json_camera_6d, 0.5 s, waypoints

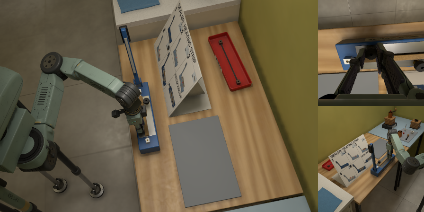R -82 83 1426, 11 50 86, -9 -86 51, 24. Base. Camera 1351, -12 -49 -86
{"arm": {"position": [-0.082, 0.083, 1.426], "rotation": [-0.990, 0.133, 0.052, -0.088, -0.858, 0.506], "gripper": 0.024}, "base": [0.000, 0.000, 0.000]}

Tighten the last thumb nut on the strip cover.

{"arm": {"position": [-0.081, 0.082, 1.426], "rotation": [-0.928, -0.258, 0.267, 0.355, -0.830, 0.431], "gripper": 0.000}, "base": [0.000, 0.000, 0.000]}
